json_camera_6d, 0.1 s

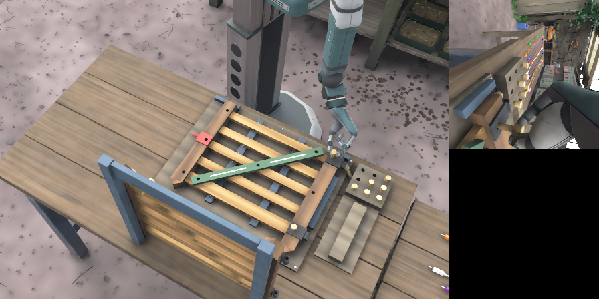R 349 5 1533, -39 88 25, 83 46 -32, 5, tips 15 33 124, 16 61 126, 6 45 62. Base. Camera 1397, 0 -53 -85
{"arm": {"position": [0.349, 0.005, 1.533], "rotation": [0.396, -0.087, 0.914, 0.829, 0.461, -0.316], "gripper": 0.005, "thumb": [0.015, 0.033, 0.124], "index": [0.016, 0.061, 0.126], "middle": [0.006, 0.045, 0.062]}, "base": [0.000, 0.000, 0.000]}

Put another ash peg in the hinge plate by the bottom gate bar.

{"arm": {"position": [0.348, 0.006, 1.535], "rotation": [0.396, -0.086, 0.914, 0.829, 0.462, -0.316], "gripper": 0.000, "thumb": [0.016, 0.041, 0.122], "index": [0.016, 0.053, 0.123], "middle": [0.006, 0.045, 0.062]}, "base": [0.000, 0.000, 0.000]}
